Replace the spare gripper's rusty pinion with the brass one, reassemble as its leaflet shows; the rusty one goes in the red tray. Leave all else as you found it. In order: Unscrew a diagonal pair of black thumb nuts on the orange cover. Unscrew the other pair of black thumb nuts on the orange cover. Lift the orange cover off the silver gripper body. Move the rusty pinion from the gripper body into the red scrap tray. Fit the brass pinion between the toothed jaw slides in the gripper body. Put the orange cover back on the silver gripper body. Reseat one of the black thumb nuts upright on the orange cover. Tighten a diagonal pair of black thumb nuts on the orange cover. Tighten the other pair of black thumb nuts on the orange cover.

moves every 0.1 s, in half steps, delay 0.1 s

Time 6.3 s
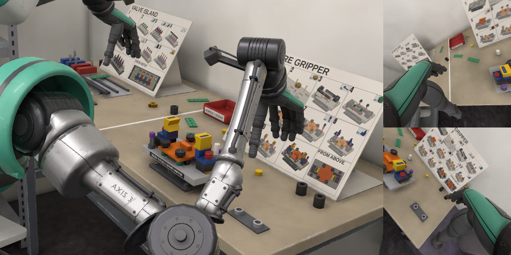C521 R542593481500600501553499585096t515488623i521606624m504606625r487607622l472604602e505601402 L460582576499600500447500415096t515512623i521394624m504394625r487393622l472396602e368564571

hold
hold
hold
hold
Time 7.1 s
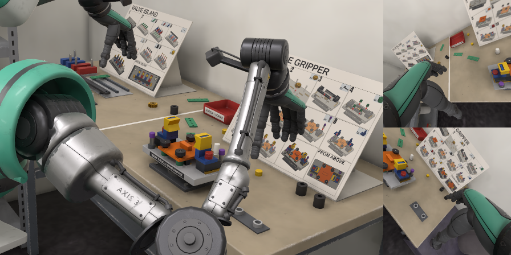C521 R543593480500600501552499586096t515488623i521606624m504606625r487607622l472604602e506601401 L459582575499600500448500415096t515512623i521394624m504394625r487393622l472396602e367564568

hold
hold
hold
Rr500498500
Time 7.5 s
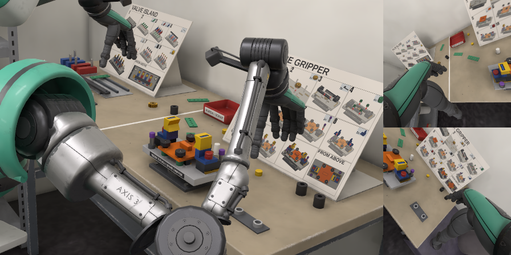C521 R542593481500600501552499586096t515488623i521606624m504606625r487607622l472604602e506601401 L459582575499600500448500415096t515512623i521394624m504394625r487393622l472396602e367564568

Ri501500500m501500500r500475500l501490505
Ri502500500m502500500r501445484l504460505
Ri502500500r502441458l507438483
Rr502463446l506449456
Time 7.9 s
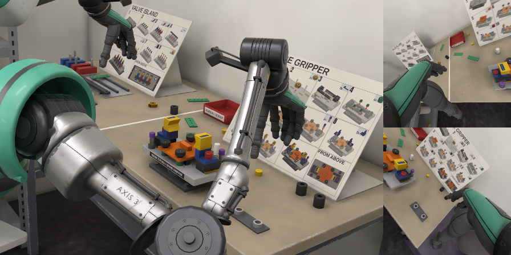C521 R542593481500600501552499585096t515488623i523605624m506606625r488551604l476561606e506601401 L459582575499600500448500415096t515512623i521394624m504394625r487393622l472396602e367564568

Rr501488463l503477457
Rl500498474
Rr500501497l500500494
Rr501501499l501500498
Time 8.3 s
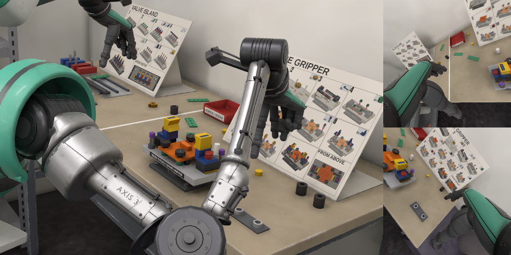C521 R542593481500600501552499585096t515488623i523606624m506606625r490540567l478539562e506601401 L459582575499600500448500415096t515512623i521394624m504394625r487393622l472396602e367564568

Rl501500498 Li499500500m500509500r500502501
Li497500500m500530494r500525500l501510505
Li495500500m501552474r501555484l504540505
Li495500500m502550454r502559458l507562483
Lm502529458r502537446l506551456
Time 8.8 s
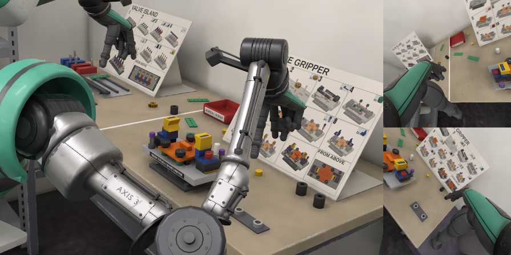C521 R542593481500600501552499586096t515488623i523606624m506606625r491541567l479538560e506601401 L459582575499600500448500415080t515512623i517395624m505439609r488437614l475424609e367564568

Lm501509476r501512463l503523457
Lr501501485l500501476
Lm500500498r500499497l500499492
Lm500500499r500500498l500500496
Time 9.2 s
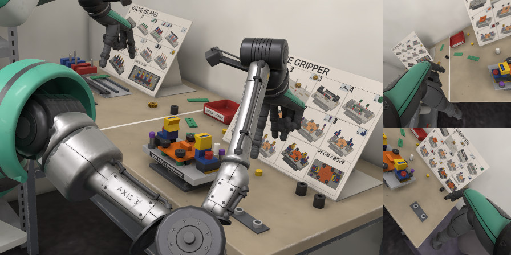C521 R542593481500600501552499586096t515488623i523606624m506606625r491541567l479538560e506601401 L459582575499600500448500415072t515512623i515395624m506456575r490460567l478461563e367564568

Lr500500499l500500498
hold
Ll501500499
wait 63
R491504532498500500500t500502500i500495501m500498500 L510508484502502500500t500498501i500505502
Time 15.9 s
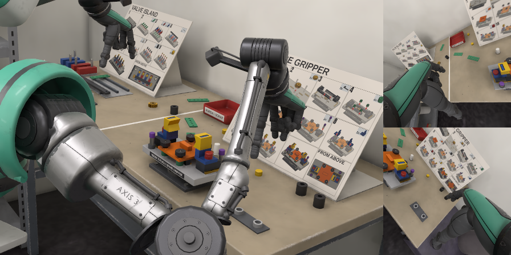C521 R542593481500600501552499586096t515488623i523606624m506606625r491541567l479538560e506601401 L459582575499600500448500415072t515512623i515395624m506456575r490460566l479461559e367564568

R483510568494502501500t500505501m500495500 L523520466504504501500t500495501
R477514591490502502500 L533528452505506503500t500498501
R474516602490502502500t500511503i500496501r499500499l500501499 L536532445504508501500t500491502i500510502m500500499r500500499l500500499
R473518606492504501500t501501501i501500500l500501500 L537534441506510501500t500498501i500501500m500501500r500499500l500500501
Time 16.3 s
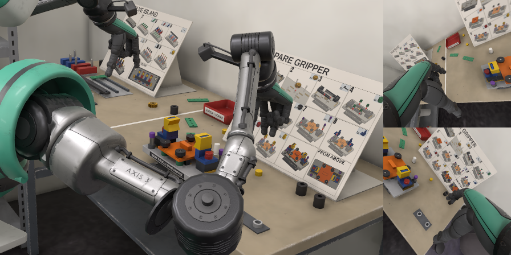C521 R539596495499600495553505585093t515493624i523600625m506602625r491541566l479539560e511590403 L464586568498600503445501416066t515509624i515400625m506456574r490460566l479461559e371565567

R471520606492504501500t500499500e519330552 L537534439506510501500t500490502i500507501m500500499r500500499l500500499
R471520606492504501500 L539534439507508503500t500502500i500495499m500500501r500500501l500500501
R471520608492504501500i500501500 L539536439507508503500
R474520610492504501500 L539536439506508501500e547502480
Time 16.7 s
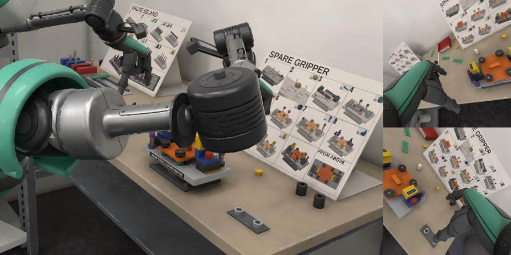C521 R532600520498599486556513582093t515493625i524601625m506601625r490541566l479539560e515548421 L473595553497600508439505421061t515505625i515401626m506456575r490460566l479461560e383567564

R472520610492504503500 L539536441506508501500e545502478
R471520608492504503500 L539534441504510501500m500500499e547504476
R471518606494504501500 L539534441504510501500
R473518604494504501500e487510616 L534530446506508501500
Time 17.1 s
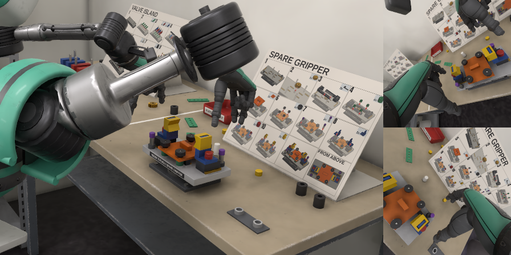C521 R526605542496598479558520579093t515493625i524601625m506601625r490541566l479539560e511537448 L481603541496599513434507426064t515507625i515400625m506456574r490460566l479461560e393568559

R475516595494504501500e493536605 L529524453506506501500
R480514576494502501500e491536583 L524520464
R487510555496502501500e491530558 L518516473502504500500
R493504530 L508506485
